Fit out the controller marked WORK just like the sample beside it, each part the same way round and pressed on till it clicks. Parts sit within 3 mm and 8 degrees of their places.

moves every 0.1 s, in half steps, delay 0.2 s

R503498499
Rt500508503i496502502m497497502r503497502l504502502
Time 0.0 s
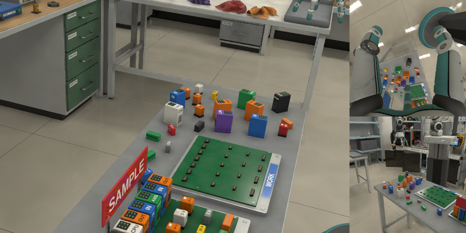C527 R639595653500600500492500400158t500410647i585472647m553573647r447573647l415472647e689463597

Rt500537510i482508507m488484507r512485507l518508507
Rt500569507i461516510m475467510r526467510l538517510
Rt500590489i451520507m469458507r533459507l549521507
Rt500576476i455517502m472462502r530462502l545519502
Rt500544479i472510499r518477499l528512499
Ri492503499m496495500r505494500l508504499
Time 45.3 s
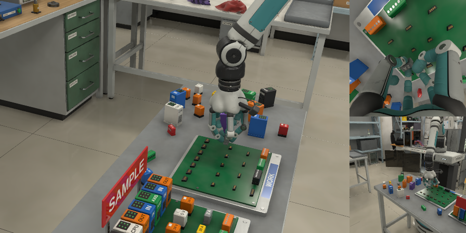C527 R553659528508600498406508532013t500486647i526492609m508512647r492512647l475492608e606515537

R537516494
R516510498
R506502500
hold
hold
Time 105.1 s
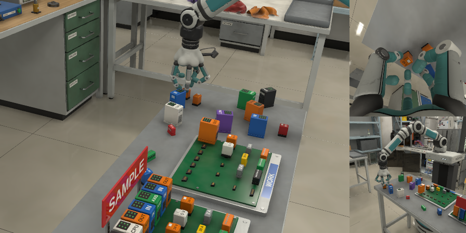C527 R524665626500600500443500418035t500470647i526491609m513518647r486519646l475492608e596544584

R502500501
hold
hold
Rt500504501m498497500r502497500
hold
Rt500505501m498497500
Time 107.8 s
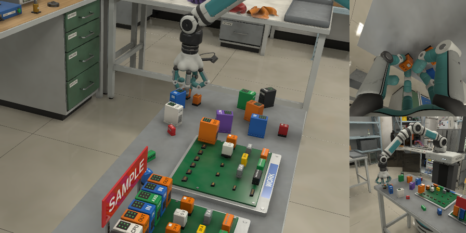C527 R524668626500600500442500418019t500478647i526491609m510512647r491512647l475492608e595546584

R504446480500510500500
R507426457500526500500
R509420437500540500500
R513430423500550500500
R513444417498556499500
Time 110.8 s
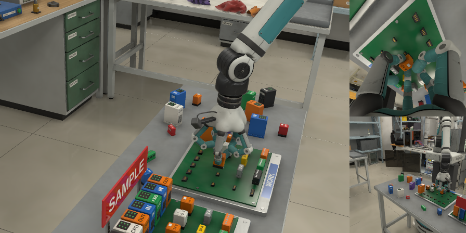C527 R542658500499600500533501594019t500478647i526491609m510512647r491512647l475492608e607517523

hold
hold
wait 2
R503498503
hold
hold
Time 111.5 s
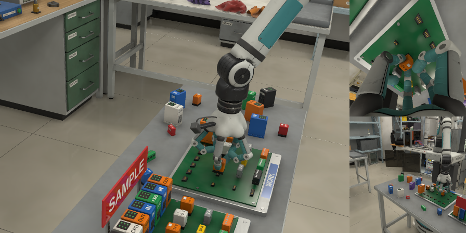C527 R542660499499600499534502594019t500478647i526491609m510512647r491512647l475492608e605519522

hold
R501500503497500501500
R500504504497502503500
R500506504
R501508503
R502506501
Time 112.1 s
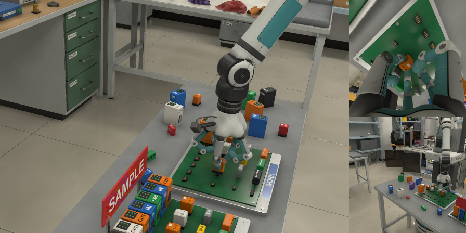C527 R542660499498600497535503594019t500478647i526491609m510512647r491512647l475492608e605519522

R502504501
R502502501
hold
hold
Rt500496499m502503500r498503500
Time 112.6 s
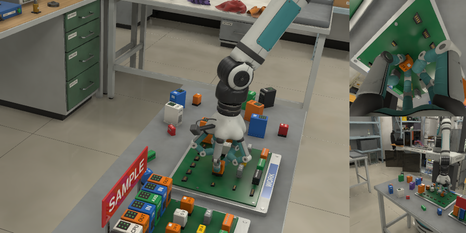C527 R542662499497600497535503594019t500478647i526491609m510512647r492512647l475492608e604520522

hold
Rt500495499
Rt500495499m502503500r498503500
Rt500494500m502503500r498503500
Rt500492501m502503500r498503500
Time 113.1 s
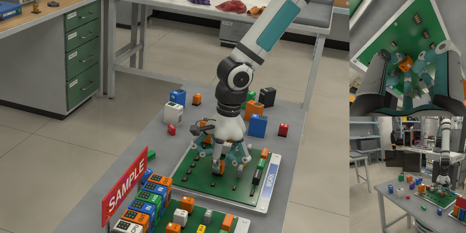C527 R542663499498600497535503594025t500474646i526491609m511514647r490514647l475492608e604520522

Rt500492501m502504500r498503500
Rt500495501r498503500
Rt500498500r498502500
hold
Rr499501500
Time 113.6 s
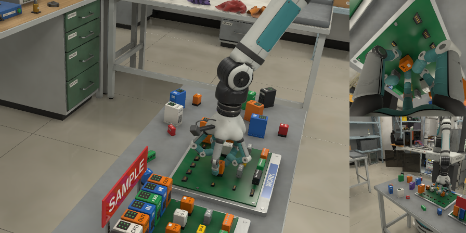C527 R542663499497600497535503594039t500463647i526491609m514519646r487518647l475492608e604520522

hold
R502494501
R502480505
R502460512
R501438539
R499428569
R499438597501502498500
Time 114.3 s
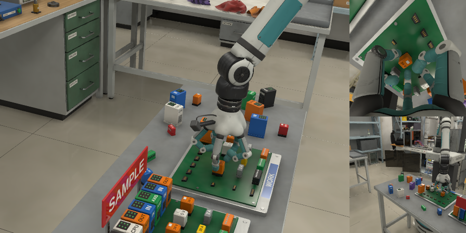C527 R542658500497600497535504594041t500463646i526491609m514520646r486520647l475492608e606518523

R496458613501504498500
R495476621501506498500
R495484626
R497494627503504499500
R496500624503506499500
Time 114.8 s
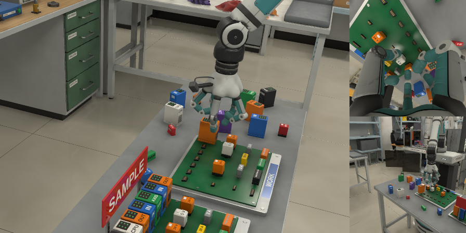C527 R541645527498600497538504592041t500463646i526491609m514520646r486520647l475492608e613509537

R496506624503506499500
R495510626502506501500
R493514625502506501500
R494516623503506499500
R495522621503506499500
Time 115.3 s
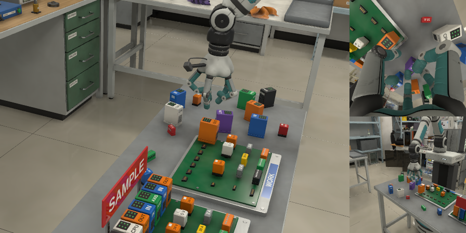C527 R539645562499600498542503591041t500463646i526491609m514520646r486520647l475492608e612511552

R492526622503506499500
R490528622503506499500
R490530617502506501500
R492532603504504502500
R491532583504504502500
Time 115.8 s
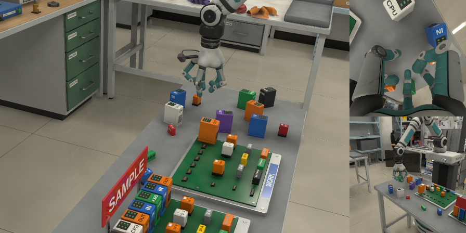C527 R537652596500600499548501588041t500463646i526491609m514520646r486520647l475492608e606520568

R492526555
R496520531502502501500
R499510513
hold
hold
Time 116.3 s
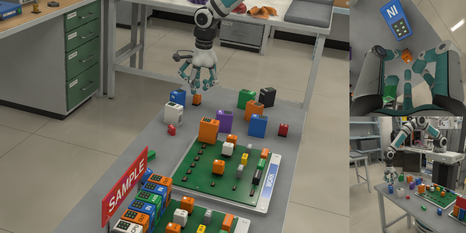C527 R534660616500600500551500586041t500463646i526491609m514520646r486520647l475492608e602531579

R501498498500500500500
hold
R503500499
R503518499
R502534501
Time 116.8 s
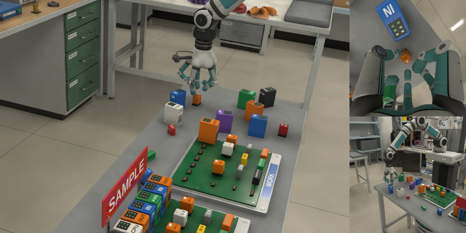C527 R534661617500600500551500586041t500463646i526491609m514520646r486520647l475492608e601531579

R502534501
R504524502
R504512500
hold
hold
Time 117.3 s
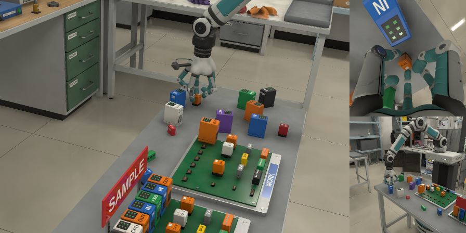C527 R534668617500600500551500586041t500463646i526491609m514520647r486520647l475492608e599535580

hold
hold
hold
R501498498
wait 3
Rt500505501m498497500r502497500
hold
Rt500506500
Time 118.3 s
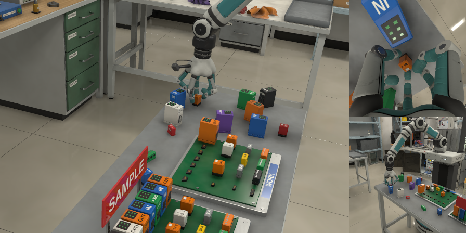C527 R534668617500600500551500586041t500463646i526491609m514520646r486520647l475492608e599535580

R502498501t500507499m498497500r502497500
Rm498497500r502497500
Rm498497500r502497500
Rt500501500m498497500r502497500
Rt500501500m498497500
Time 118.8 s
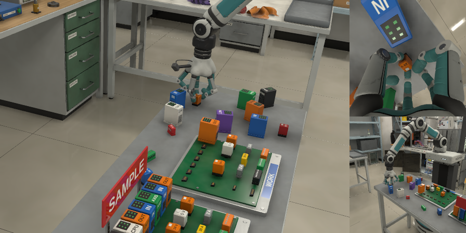C527 R534668617500600500551500586028t500473647i526491609m512516647r489516647l475492608e599535580

Rt500502500m498497500r502497500
Rt500503500m498497500
Rt500504499m497497500r502497500
Rm497497499r503496499
Rt500505498m496495497r504494497
R503496499
R503490499
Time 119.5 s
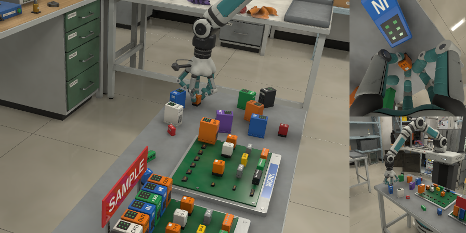C527 R534668617500600500551500586024t500473647i526491609m509514648r490514648l475492608e599535580

R500476496500498500500t500501499m499498498r501498498
R499460487500494500500t500502498m500497498
R497440460500480500500t500503497m500496498
R497428434500466500500t500505497m499495498r501497498
R499434413500458500500t500507497m497494497r502496498
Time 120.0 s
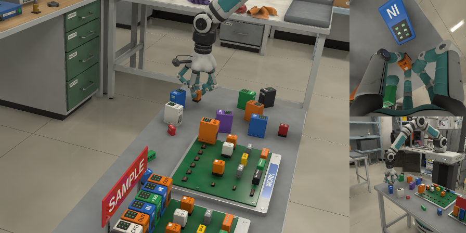C527 R534662614500600500547500588024t500472647i526492609m509513647r491513647l475492608e600532578

R501444405500454500500t500508498r502495497
R503454399498454499500
R505462396498454499500
R505468394498454499500
R508472393498454499500
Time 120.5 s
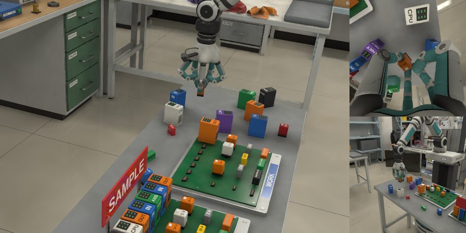C527 R533646588500600500507500600022t500472647i526491609m509512647r491512646l475492608e607518564

R511478392498454499500
R511482392497452501500
R512486392497452501500
R514490393498454499500
R515494391498452499500
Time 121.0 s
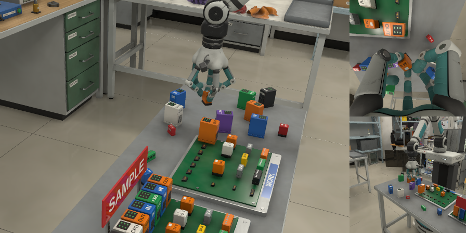C527 R535640558499600500462500592022t500472647i526491609m509512647r491512646l475492608e612511550

R517500392498452499500
R518506395498450499500
R518514399498450499500
R520528404497448501500
R523542414497450501500
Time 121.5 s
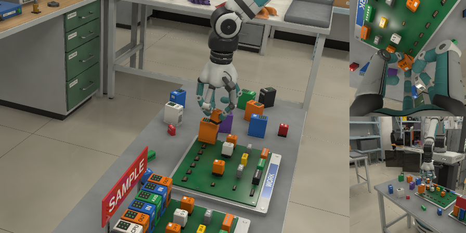C527 R539641527501600499424501565022t500472647i526491609m509512647r491512646l475492608e614509538

R521560439500460500500
R516570466500474500500
R511556485497488501500
R506536496497496501500
R504516502
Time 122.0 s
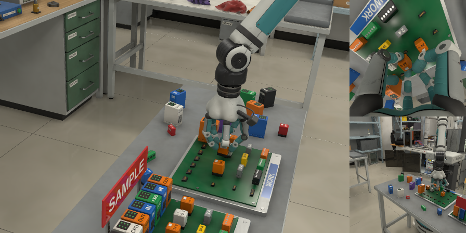C527 R544656510501600500406501533022t500472647i526491609m509512647r491512646l475492608e608515528

hold
hold
hold
hold
R502502501496502498500
R504506502495502496500
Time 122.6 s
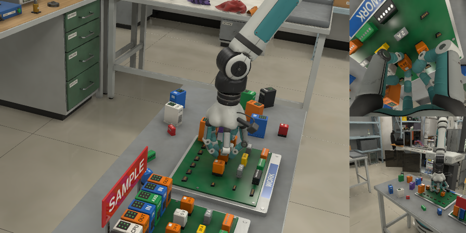C527 R544660510501600499405501532022t500472647i526491609m509512647r491512646l475492608e605517527

R504508502
R504508502
R504508502
R504506502
Rt500501499m499499500r500499501
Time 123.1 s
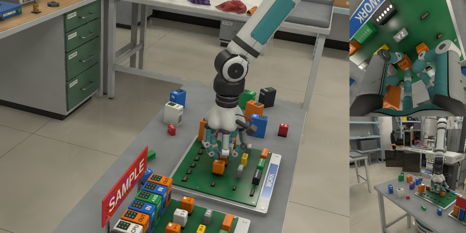C527 R544662510503600497406503533022t500472647i526491609m509512647r492512646l475492608e604519527

R502502501t500502499m499498500r501497500
Rt500504499m499497499
Rt500506498m498496498r501496499
R504500502t500496499m503502500r497502500
hold
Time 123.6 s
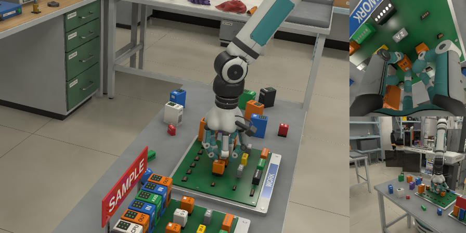C527 R544663510503600497406503533022t500472647i526491609m508512647r492512647l475492608e603519527

Rt500495499m503502500r497502500
Rt500494499m502503500r498503500
Rt500493500m501503500r498503500
Rt500496501m501503500r498503500
Rt500499501m502503500r498503500
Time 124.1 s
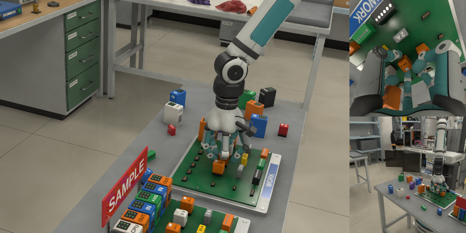C527 R544663510503600497406504533032t500465646i526491609m512515647r489515647l475492608e603520527

Rm502503500r498503500
Rt500501500
hold
hold
R503478499
R499458493500494500500
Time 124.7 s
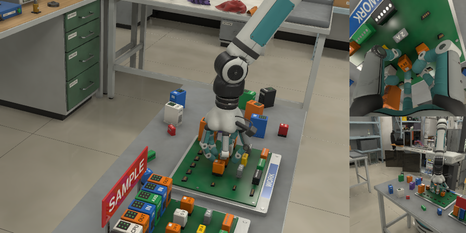C527 R544663510503600497406504533040t500463647i526491609m514519647r486519647l475492608e603520527

R481448479500480500500
R457450467502464501500
R431468463501452503500
R411488463501448503500
R401502467501448503500
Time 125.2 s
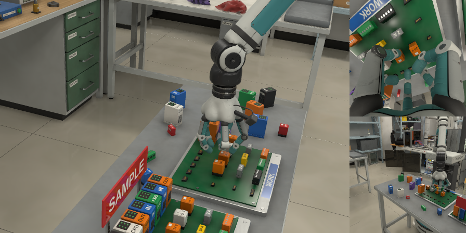C527 R539653505503600498402503518040t500463647i526491609m514519647r486519647l475492608e606517526

R398510470501450503500
R399516471501450503500
R401522472500450504500
R412524472498456504500
R428524476498462504500
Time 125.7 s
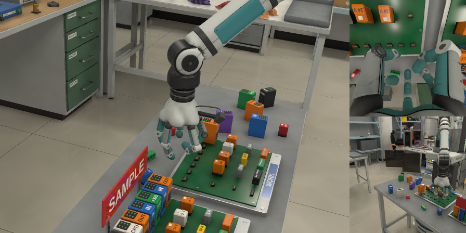C527 R511654496502600500405502469040t500463647i526491609m514519647r486519647l475492608e592535521

R453520483498474504500
R477516488499486502500
R492506494501494503500
hold
R502496501499500502500
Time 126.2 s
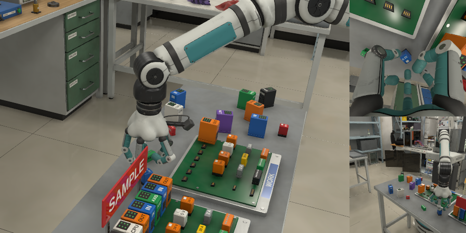C527 R494661490501600500419501441040t500463647i526491609m514519647r486519647l475492608e583557518

R504498502
R504502502
R503518503
R504534506500498500500
R504532506
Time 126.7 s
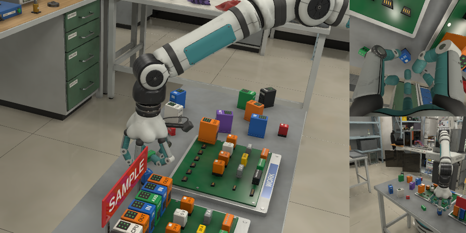C527 R493661490500600500419500441040t500463647i526491609m514519647r486519647l475492608e583557517

R503522503
R502510501
hold
hold
hold
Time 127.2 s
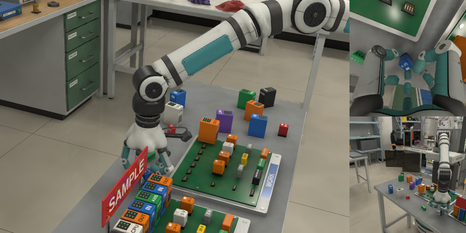C527 R494669490500600500420500440040t500463647i526491609m514519647r486519647l475492608e582562517

hold
R504496502
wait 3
Rt500505501m498497500r502497500
hold
Rt500506501
Rt500507499m498497500r502497500
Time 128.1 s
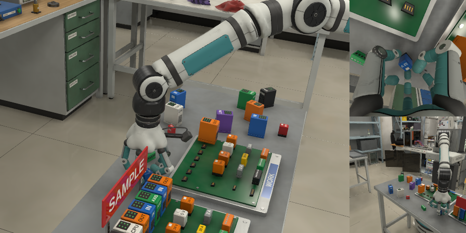C527 R494668490500600500420500440037t500465647i526491609m513518647r487518647l475492608e582562517

Rm498497500r502497500
Rm498497500r502497500
Rm498497500r502497500
Rt500502500m498496499r502497500
Rt500503500m498496499r502497500
Rt500505499m497495498r503497499
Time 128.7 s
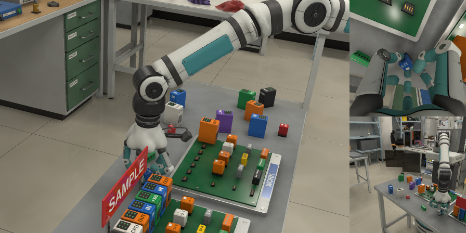C527 R494668490500600500420500440026t500472647i526491609m510514648r489514648l475492608e582562517

Rt500506498r504495498
Rm496494497r505494496
Rt500507497m496494496
R504496502t500507496r503495497
R504490502
R508474501500504500500
R519458501500512500500
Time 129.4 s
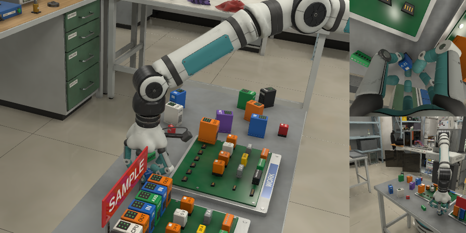C527 R494668490500600500420500440022t500473647i526491609m509513647r492513647l475492608e582561517

R544448499500532500500
R568446498500550500500
R585456499500560500500
R596474499498562499500
R599490496499562497500
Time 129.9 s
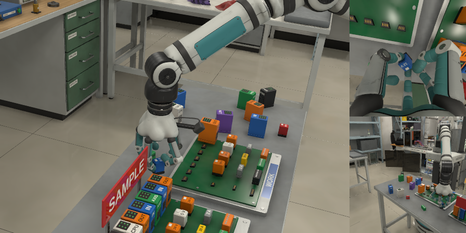C527 R503658490500600500408500460022t500473646i526491609m509513647r492513648l475492608e588545518

R597500495501562498500
R588510491501556498500
R576516489499548497500
R554518490498532499500
R531514493500516500500
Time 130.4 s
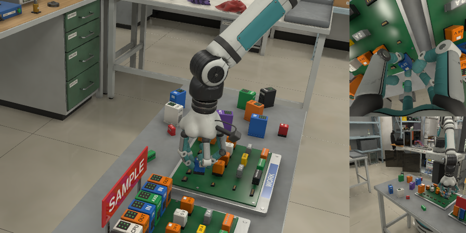C527 R528656488500600500402500518022t500473646i526491609m509513647r492513648l475492608e600527517

R514508497
hold
hold
hold
R502500501499502497500
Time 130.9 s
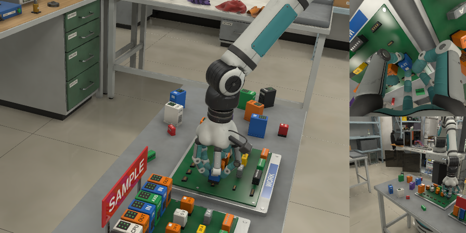C527 R536660486501600500406501533022t500473646i526491609m509513647r492513648l475492608e602525515

R502504501
R501508503
R501508503
R502506501
R502504501
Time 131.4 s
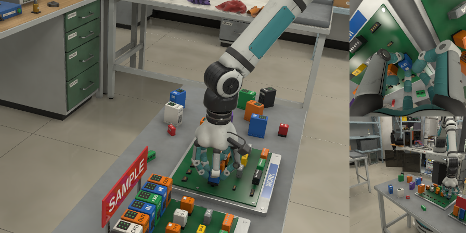C527 R536662486502600499406502534022t500473646i526491609m509513647r492513648l475492608e601526515

hold
R504500502
hold
hold
Rt500493500m502503500r498503500
Rt500494499
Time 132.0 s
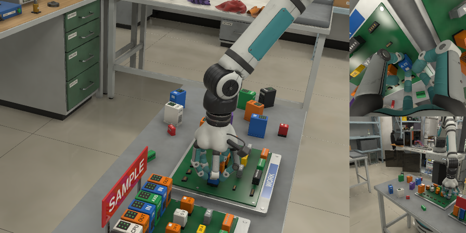C527 R536662486502600499406502534022t500473646i526491609m508513647r492513647l475492608e601527515

hold
Rt500492500m502503500r498503500
Rt500490502m502503500r497502500
Rt500489502m503502500r497502500
Rt500489501m503502500r497502500
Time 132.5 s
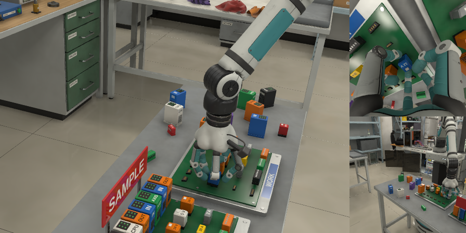C527 R536663486502600499406502534034t500464646i526491609m511516647r490516647l475492608e601527515

Rt500491500m503502500r498503500
Rt500491500m502503500r498503500
Rt500491499m502503500r498503500
hold
hold
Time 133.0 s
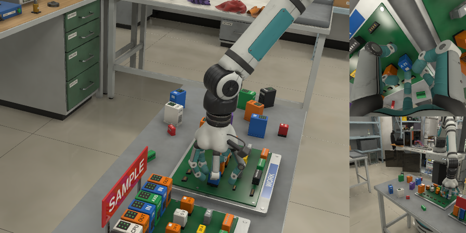C527 R536663486502600499406502534051t500448647i526491609m514520647r486520647l475492608e601527515

R503482508t500499500
R504464521
R508450553
R515444584
R525452601
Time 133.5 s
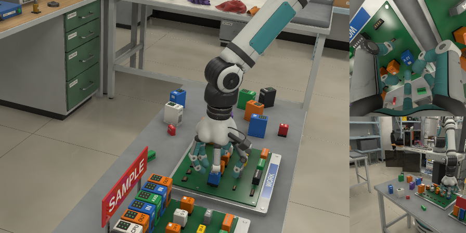C527 R536658490502600499406502534057t500443647i526491609m515521647r485521647l475492608e602524517

R536464610500498500500
R544472614
R551478612502498501500
R556486610
R559492609502498501500
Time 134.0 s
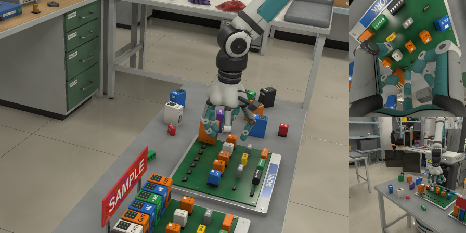C527 R545647519501600499406502533057t500443647i526491609m515521647r485521647l475492608e612511532

R562496606
R566500606503498499500
R570506603503496499500
R569514598502496501500
R564520585
